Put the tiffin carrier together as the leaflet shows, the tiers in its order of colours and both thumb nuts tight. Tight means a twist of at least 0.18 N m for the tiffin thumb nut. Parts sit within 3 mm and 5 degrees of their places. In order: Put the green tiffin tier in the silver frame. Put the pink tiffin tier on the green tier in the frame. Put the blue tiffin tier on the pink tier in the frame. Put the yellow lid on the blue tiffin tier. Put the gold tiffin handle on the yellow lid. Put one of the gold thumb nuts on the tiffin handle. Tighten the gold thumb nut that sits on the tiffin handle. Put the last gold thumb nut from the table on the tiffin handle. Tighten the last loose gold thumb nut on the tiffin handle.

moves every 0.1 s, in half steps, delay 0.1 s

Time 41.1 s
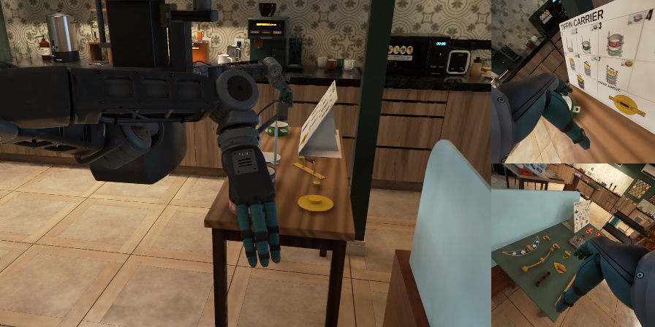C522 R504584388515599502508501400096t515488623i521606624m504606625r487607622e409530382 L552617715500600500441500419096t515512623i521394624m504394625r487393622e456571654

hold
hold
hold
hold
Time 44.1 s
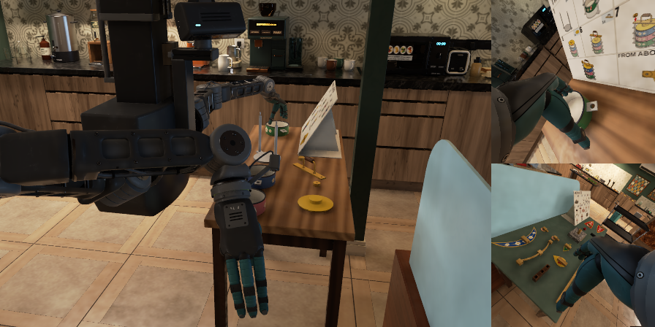C522 R504605388515599502508501400096t515488623i521606624m504606625r487607622e409551382 L540642747496599513429507430096t515512623i521394624m504394625r487393622e469590653

L492534517
L497522503502500500500
hold
hold
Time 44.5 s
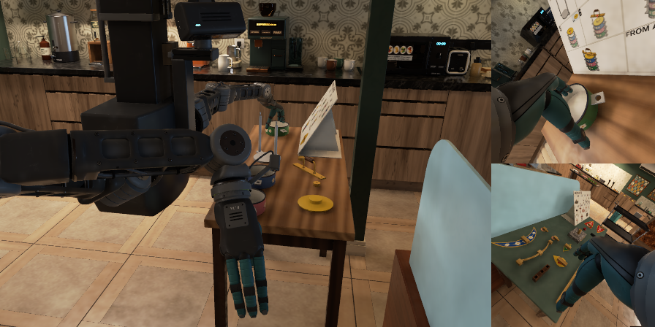C522 R504605388515599502508501400096t515488623i521606624m504606625r487607622e409551382 L539646749496599516428508431096t515512623i521394624m504394625r487393622e472590653

hold
L487506495498496500500t500489501i500511501m500512500r500512500
L472510490498494498500
L468518487498494498500t500487501i500513501m500512500r500512500
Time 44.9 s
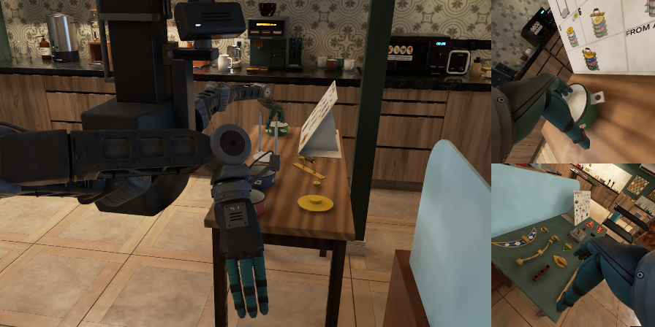C522 R504605388515599502508501400096t515488623i521606624m504606625r487607622e409551382 L536647748496599515430508429085t515504624i521404626m504403625r488402622e467591654

L474524486498496498500t500488500i500511500m500512500r500512500
L482524480497498497500t500488500i500512500m500512500r500512500e457516501
L475518474494498499500t500488500i500510500m500512500r500512500
L470510469493500496500t500489500i500510500m500511500r500510500
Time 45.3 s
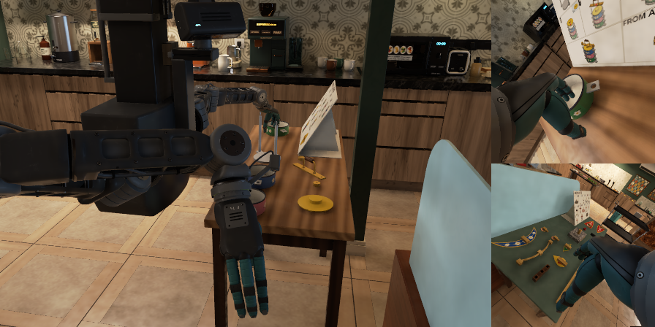C522 R504605388515599502508501400096t515488623i521606624m504606625r487607622e409551382 L532651745497599513431508428061t515492624i521416626m504415625r488415622e457594654

L468504468493500496500t500491500i500504500m500502500r500505500
L466498466493500496500t500499500i500504500m500504500r500501500
L465498464490500498500t500499500i500503500r500501500
L465500464491500496500t501486497i500511498m500507498r500502500
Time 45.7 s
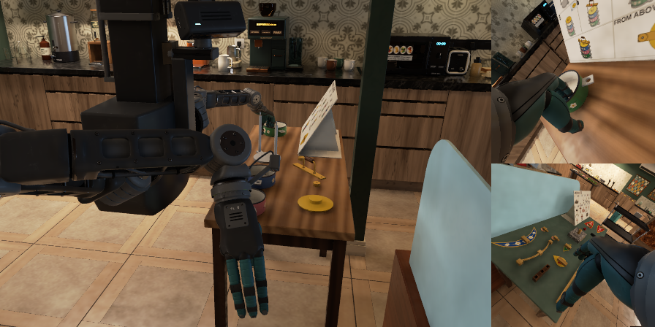C522 R504605388515599502508501400096t515488623i521606624m504606625r487607622e409551382 L526652738499600509432506427047t515483625i521422626m504422625r488421622e445595653

L467502464491500496500t502473494i500517497m500509498r500504499
L470502467493500496500t500501500i500499500m500499500r500502500
L477500475494500499500t499511502i500492501
L495488495496500499500m500495501
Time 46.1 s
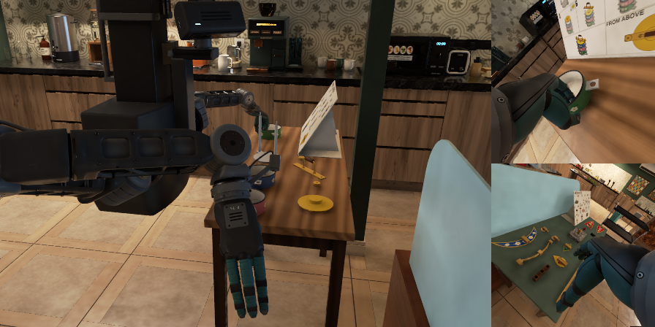C522 R504605388515599502508501400096t515488623i521606624m504606625r487607622e409551382 L519652731502600503432504427027t516470623i521430625m504427624r488424621e435595651

L513472515i500497500
L525452526500502498500
L526444530
L531462537503504497500
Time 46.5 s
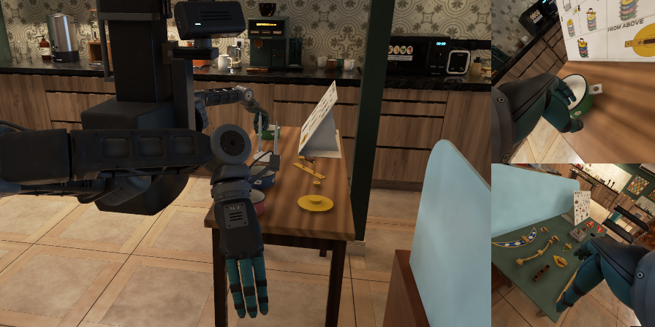C522 R504605388515599502508501400096t515488623i521606624m504606625r487607622e409551382 L522645734503600502432504427043t515482624i521424625m504424625r488423622e441594653

L538486543505506497500
L535498538505506495500
L523500527505504497500
L509500516
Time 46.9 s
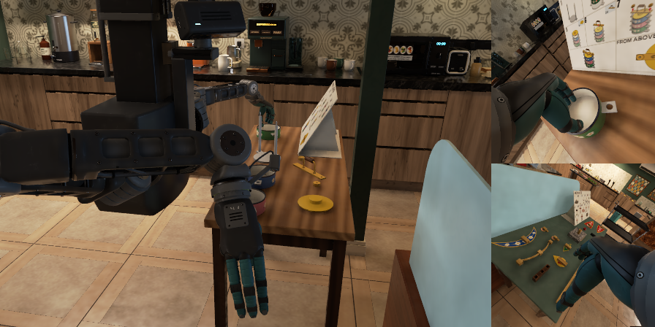C522 R504605388515599502508501400096t515488623i521606624m504606625r487607622e409551382 L529642742506600505429507430043t515482624i521424625m504424625r488423622e452593654

hold
hold
hold
hold
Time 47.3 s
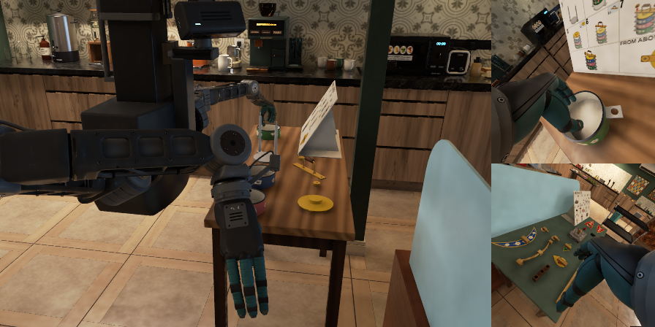C522 R504605388515599502508501400096t515488623i521606624m504606625r487607622e409551382 L529642743505600506429508430043t515482624i521424625m504424625r488423622e453593654

hold
Li500499500
Lt500507501i500491500m500496500r500499500
Lt499524500i500473496m500482499r500490500
Lt499540493i500457488m500467495r500475497
Lt500543484i500459484m500454485r500457488
Lt499532483m500466486r500458484
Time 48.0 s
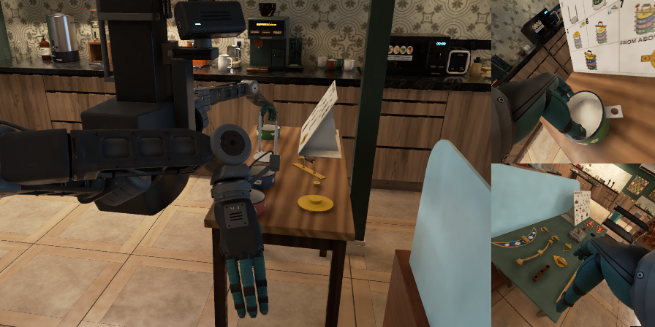C522 R504605388515599502508501400096t515488623i521606624m504606625r487607622e409551382 L529642743505600506429508430096t514511623i521391619m504400623r488407621e453593654

Lt500517487i500487491m500481490r500471486
Lt501507493i500494496m500491494
Lr500495497
L500502500500502500500
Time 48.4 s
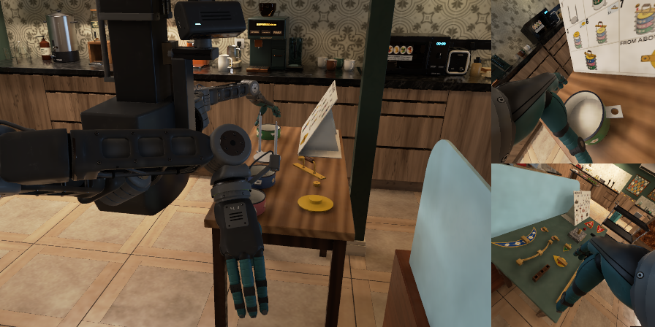C522 R504605388515599502508501400096t515488623i521606624m504606625r487607622e409551382 L529642743505600506429508430096t515536607i521370607m504371609r487370605e453593654

L500516498500504500500r500499499
L501530496500506500500
L501540496500506500500
L499540496
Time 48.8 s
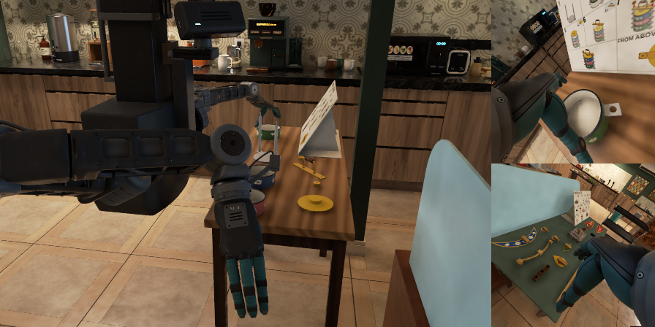C522 R504605388515599502508501400096t515488623i521606624m504606625r487607622e409551382 L529647742506600505426508433096t515536606i521370607m504370608r487369604e453594654

L498534498
L498528500
L500516500
L500506500
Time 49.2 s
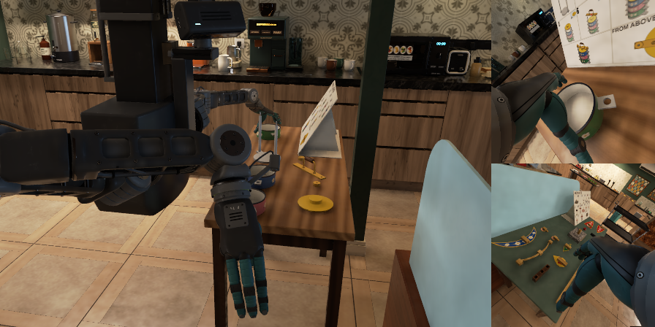C522 R504605388515599502508501400096t515488623i521606624m504606625r487607622e409551382 L529653742506600505426508433096t515536606i521370607m504370608r487369604e454596654

hold
hold
hold
Lt500496504i500507506m500506506r500506505
Lt500488509i500513510m500512510r500512510
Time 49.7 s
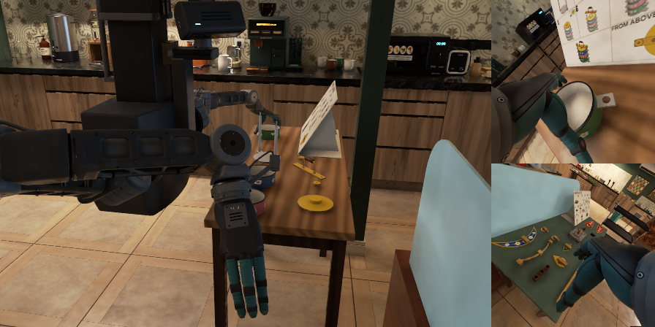C522 R504605388515599502508501400096t515488623i521606624m504606625r487607622e409551382 L529653742506600505426508433096t515536607i521371608m504370609r487370605e454596654

Lt500488509i500513510m500512510r500512510
Lt500490507i500506504m500513509r500512509
Lt500498503i500497497m500513508r500512508
L498502500500502500500t500504497i500504502m500501500r500505503
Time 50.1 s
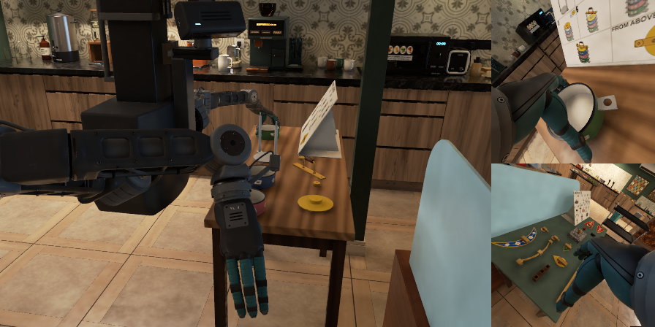C522 R504605388515599502508501400096t515488623i521606624m504606625r487607622e409551382 L529653742506600506426508433096t515526616i521379614m504384622r487387619e454596654

Lt500501498i500507504m500501498
L498502500500500500500t500493503i500511506r500497498
Lt500488506m500501499r500501500
L500500500t499489505i499508503m500505501r500503501
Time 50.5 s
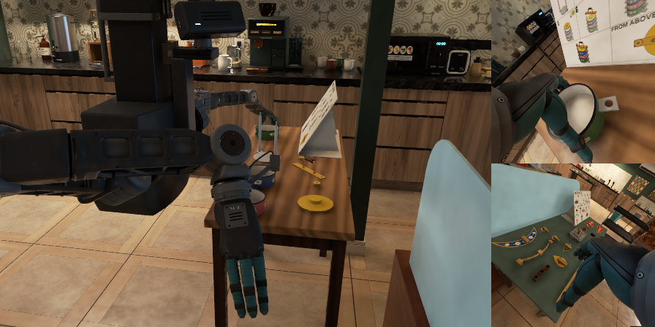C522 R504605388515599502508501400096t515488623i521606624m504606625r487607622e409551382 L529653742506600506426508433096t515521618i521385618m504384619r487387618e454596654

L500500500t499490504i499510505m500507504r500503501
Lt499493503i499511505m500507504
L500502500t500493503i500511505m500506503
Lt501491503i500512505m500506503
L498502500t501489503
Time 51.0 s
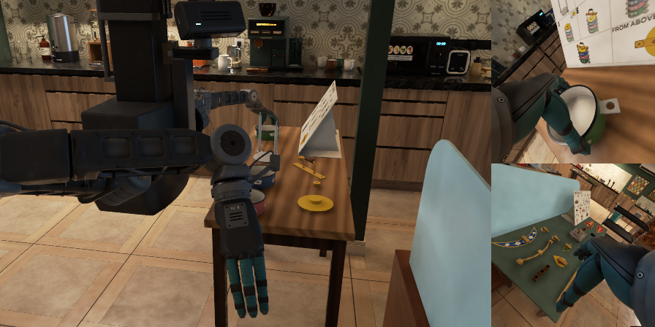C522 R504605388515599502508501400096t515488623i521606624m504606625r487607622e409551382 L529652743507600506426509433096t515519619i522387620m504389622r487389619e454596654

L498488498i499512505m500506502
L498472498i499514505m500507502
L500462500t499492502
L502464502
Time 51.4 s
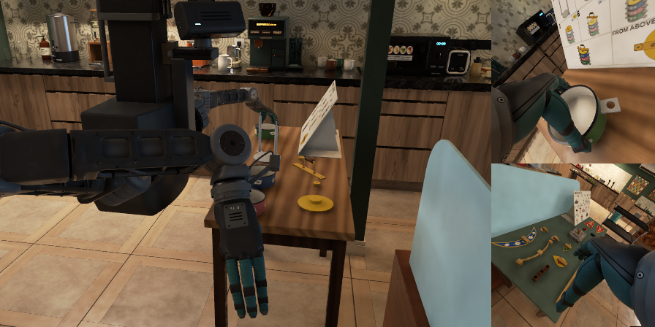C522 R504605388515599502508501400096t515488623i521606624m504606625r487607622e409551382 L529648742506600506426508433096t516517620i522387621m504389623r487389619e453595654

L502478500
hold
Lt497491502m501507501
hold
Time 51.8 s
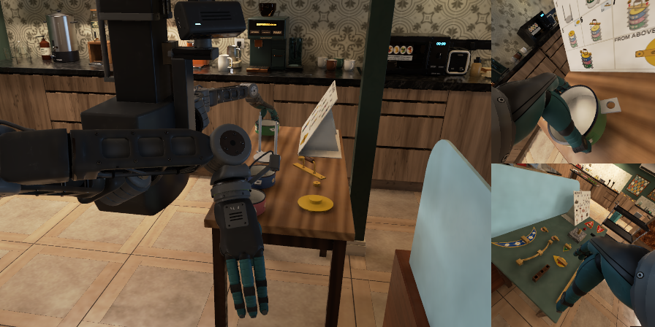C522 R504605388515599502508501400096t515488623i521606624m504606625r487607622e409551382 L529645742506600506426508433096t516518620i522387621m504389623r487389619e453594654

L502498500
hold
L502494500
L500474498
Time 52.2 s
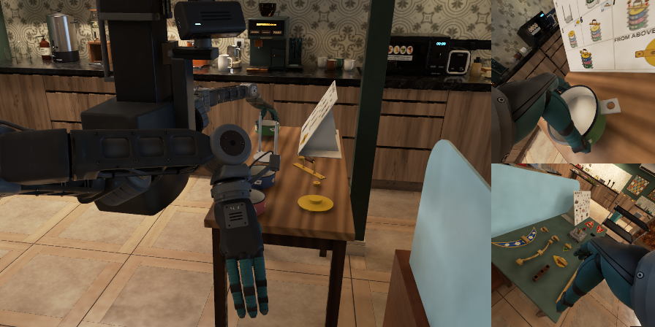C522 R504605388515599502508501400096t515488623i521606624m504606625r487607622e409551382 L529645742506600506426508433096t515517620i522387621m504389623r487389619e453594654

L501448494
L503416478500498500500e474492498
L503400458500496500500
L502402435
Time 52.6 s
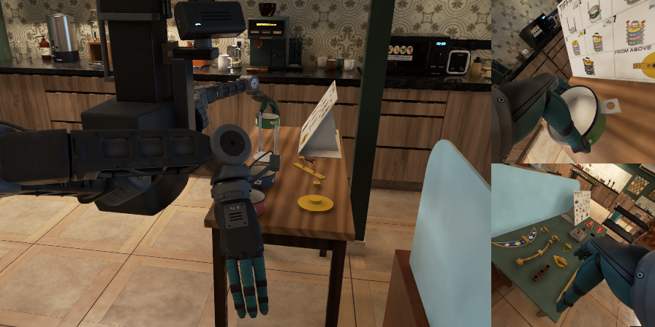C522 R504605388515599502508501400096t515488623i521606624m504606625r487607622e409551382 L530628736506600506427509432096t515517620i522387621m504389623r487389619e448592654

L497416418500496500500
L497424411
L498426414500496500500t499492502i498515505
L498426416
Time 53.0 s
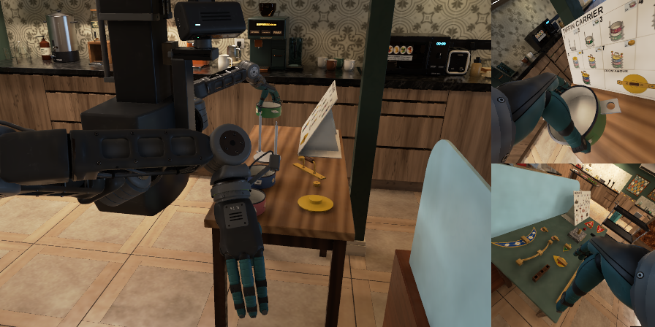C522 R504605388515599502508501400096t515488623i521606624m504606625r487607622e409551382 L529614721506600507429509431096t515517620i522387621m504389623r487389619e436590652

L496428415500496500500
L493432408e475498493
L493440400498496500500
L491458392498496500500
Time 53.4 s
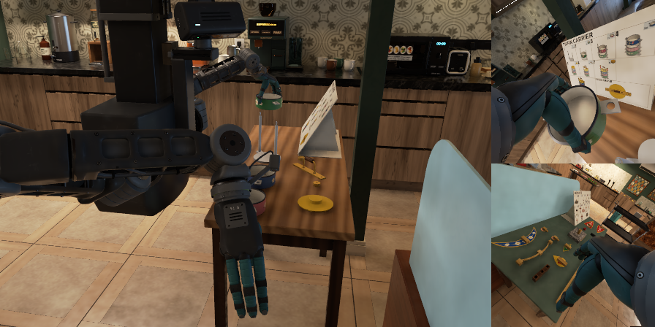C522 R504605388515599502508501400096t515488623i521606624m504606625r487607622e409551382 L528600700507600507431510428096t515518620i521387621m504389623r487389619e430589650

L486478386
L484500384500498502500
L485518390e467512485
L487540407498498500500e467516483
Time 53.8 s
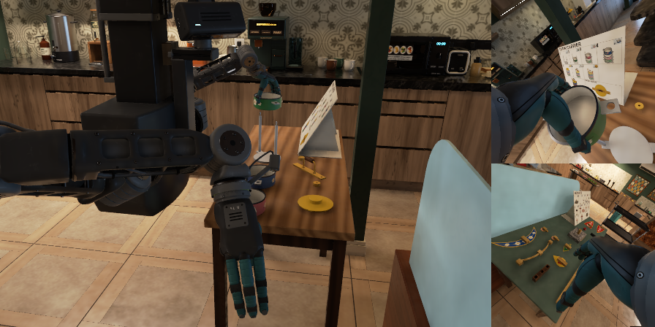C522 R504605388515599502508501400096t515488623i521606624m504606625r487607622e409551382 L525599680506599508432510427096t515518620i521387621m504389623r487389619e422589647

L489556430498498500500
L494554460
L499546485
L502522500
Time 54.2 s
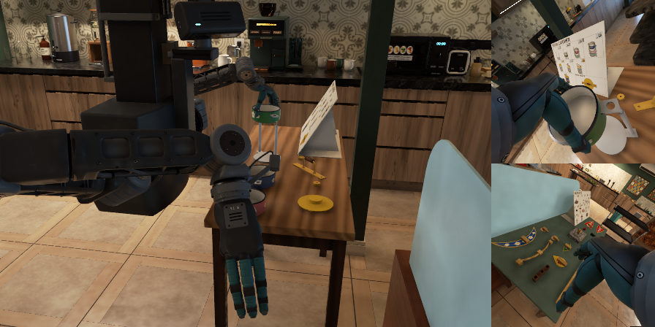C522 R504605388515599502508501400096t515488623i521606624m504606625r487607622e409551382 L523610671506600508433510427096t515518620i521387621m504389623r487389619e417591644

L500508500t499493502m501508502
hold
hold
hold
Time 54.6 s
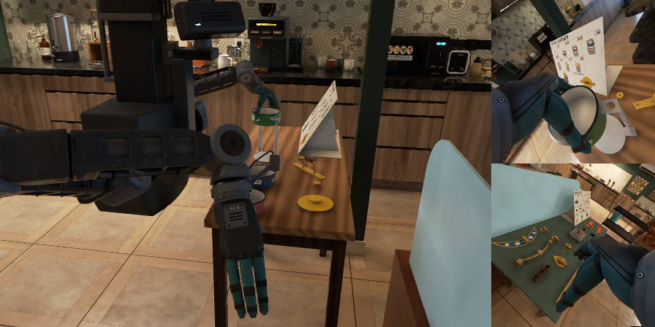C522 R504605388515599502508501400096t515488623i521606624m504606625r487607622e409551382 L523611671506600508433510427096t515518620i521388621m504389624r487389619e416591644

L511496496
L518494492500502502500
hold
L505498497
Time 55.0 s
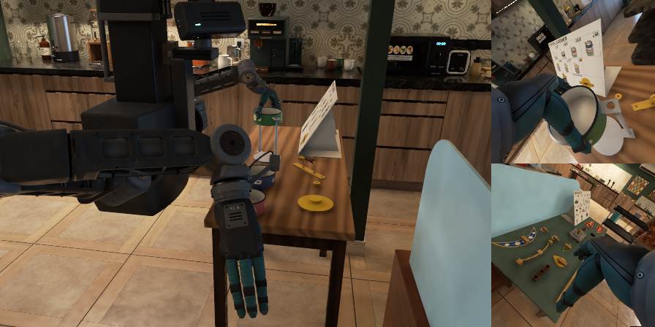C522 R504605388515599502508501400096t515488623i521606624m504606625r487607622e409551382 L526610670505600507432509427096t516518620i521388621m504389624r487389619e419590645

hold
hold
hold
L500508500
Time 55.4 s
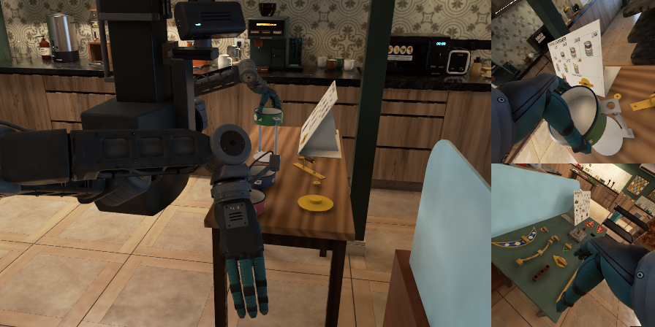C522 R504605388515599502508501400096t515488623i521606624m504606625r487607622e409551382 L526611670505600507432509427096t516518620i521388621m504389624r487389619e419590645

L500518500500502500500
L500524498
L500524498
L500522500e497510497
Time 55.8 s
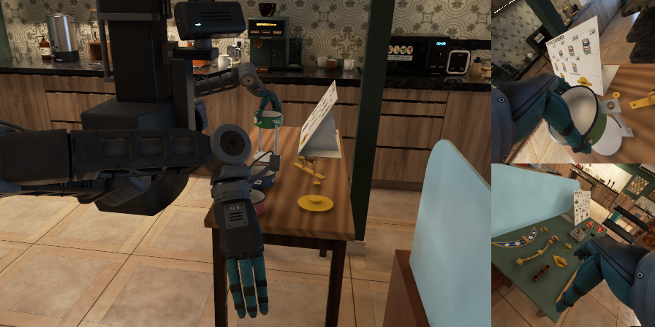C522 R504605388515599502508501400096t515488623i521606624m504606625r487607622e409551382 L526616669505600507431509428096t516518620i521388621m504389624r487389619e417591644

L500518500t498493501
L500510500
L500504500
hold
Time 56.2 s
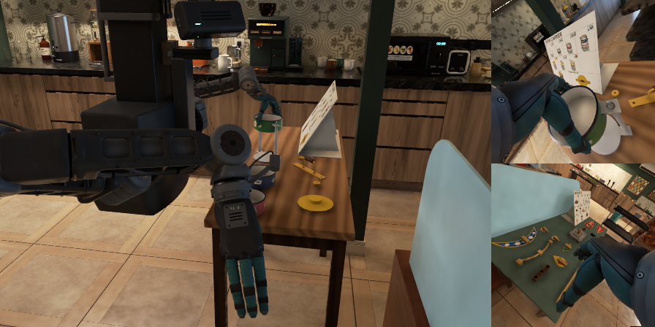C522 R504605388515599502508501400096t515488623i521606624m504606625r487607622e409551382 L526618669505600507431509428096t515519619i521388621m504390624r487389619e417592644

hold
L500502500503498497500
L500508502
L500524502503498497500
L499540504
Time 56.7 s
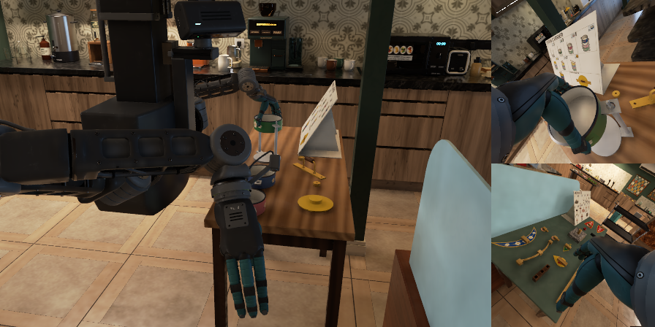C522 R504605388515599502508501400096t515488623i521606624m504606625r487607622e409551382 L526620670507599509432511427096t515519619i521388621m504390624r487389619e416592643

L500554502
L502562500
L502564500e497510497
L500566500e495512497
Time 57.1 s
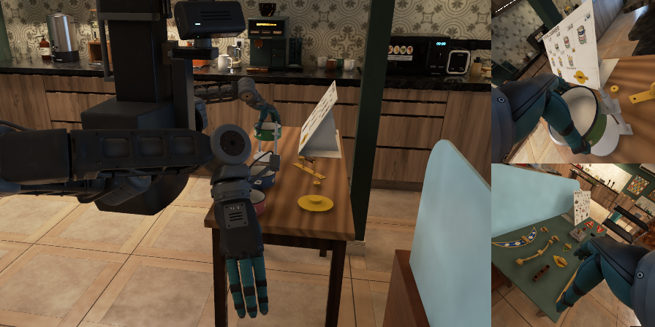C522 R504605388515599502508501400096t515488623i521606624m504606625r487607622e409551382 L526630670507599509432512427096t514519619i521388621m504390624r487389619e414593642

L502566500e500514498
L502564500
L502554500
L500544502i499512504m501506501
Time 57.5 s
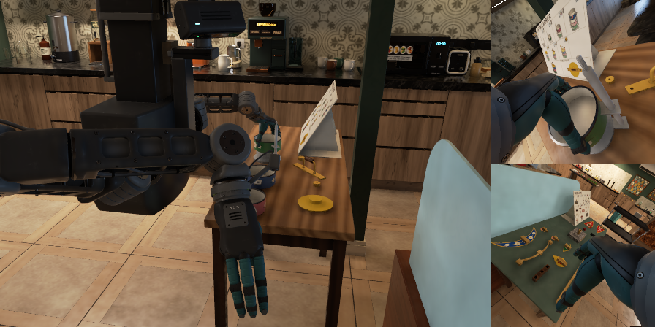C522 R504605388515599502508501400096t515488623i521606624m504606625r487607622e409550382 L526645670507599509432512427096t514519619i521389621m504390624r487389619e414595642

L500528502
L502518500t500492503
L502508500
hold
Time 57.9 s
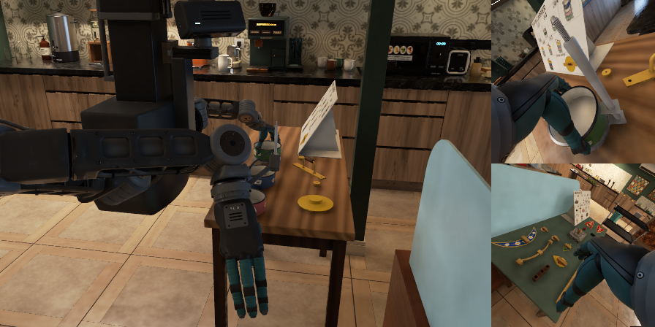C522 R504605388515599502508501400096t515488623i521606624m504606625r487607622e409551382 L526650670507599509432512427096t514520619i522389622m504390624r487389619e415595642

Lt501491503m500506501
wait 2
Lt499495501i499506502m500503500
Lt499500500i500501500m501500500
Lt500502499i500498499m500498499r500498499
Lt500504498i500496498m500496498r500495497
Lt501508495i500489492m500487491r500489492
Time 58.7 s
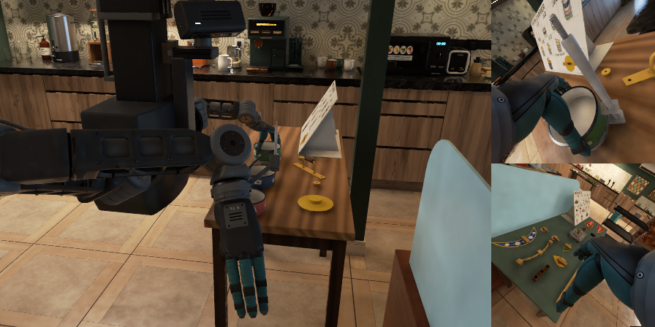C522 R504605388515599502508501400096t515488623i521606624m504606625r487607622e409551382 L526649670507599509432511427096t514522618i522386620m504388623r487387618e415595642

Lt502516486i500484487m500481484r500486489
Lt501514485i499488490m500484487r500488491
Lt500507491i500492492m500492492r500490493
Lt499501498i500497497
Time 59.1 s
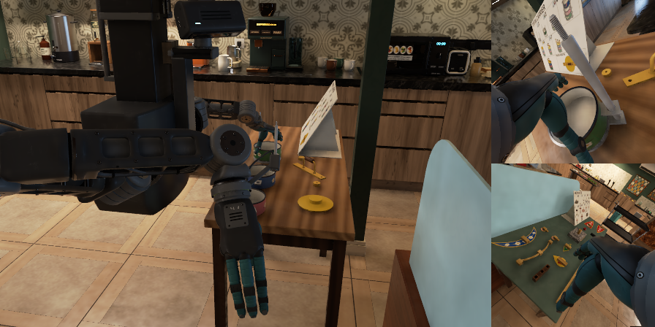C522 R504605388515599502508501400096t515488623i521606624m504606625r487607622e409551382 L526649670507599509432512427096t514536605i521372608m504370609r487372607e415596642

Lt501500501
hold
hold
L500486500
L500464500
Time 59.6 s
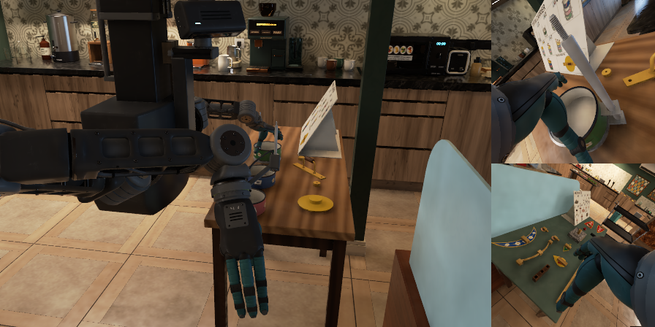C522 R504605388515599502508501400096t515488623i521606624m504606625r487607622e409551382 L526648670507599509432512427096t515536606i521370607m504370608r487369605e415595642

L502436492e500496500
L504412480498500502500e505496503
L513404460495500503500
L524412438495500505500
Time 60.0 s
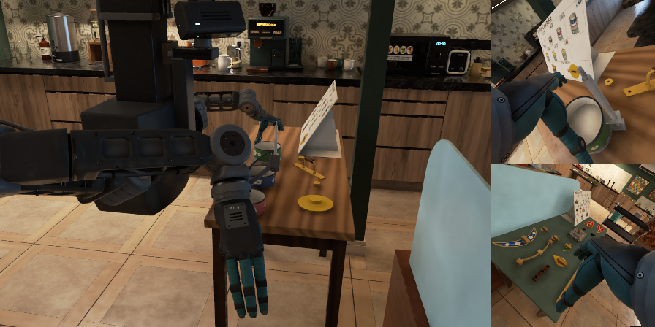C522 R504605388515599502508501400096t515488623i521606624m504606625r487607622e409551382 L527633666506599508432510427096t515536606i521370607m504370608r487369605e416594643

L532430419492500507500
L536446408492500507500
L538460408492500507500e573492532
L538468412492502507500e578494529
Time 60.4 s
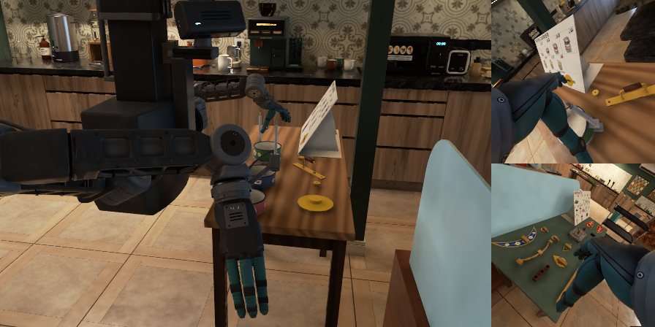C522 R504605388515599502508501400096t515488623i521606624m504606625r487607622e409551382 L534621648502600503432504426096t515536606i521370607m504370608r487369605e428591649

L532472429e571496522
L523478450497500503500
L514486472
L506494489
